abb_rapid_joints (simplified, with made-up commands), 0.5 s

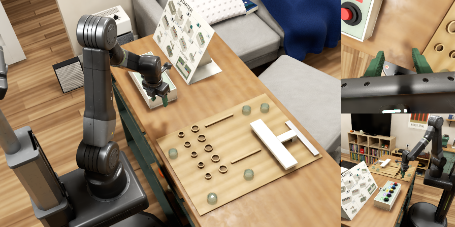R joints -46 33 106 -2 36 20, 397 251 129, 8 5 -100, 47 -88 0, 54. Torso joints 506. Base. Camera 7 -916 1432, 23 62 -75, 90 -43 -8
MoveAbsJ [-46.3,33.1,105.9,-2.4,36.0,20.0], v10, fine, tool0;
g_MoveTo 54.1;
Set_torso [506.2];
Set_base [0.0,0.0,0.0];

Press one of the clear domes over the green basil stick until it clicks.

MoveAbsJ [-36.7,29.3,117.2,4.7,24.8,-16.5], v200, fine, tool0;
Set_base [0.2,-0.2,0.0];
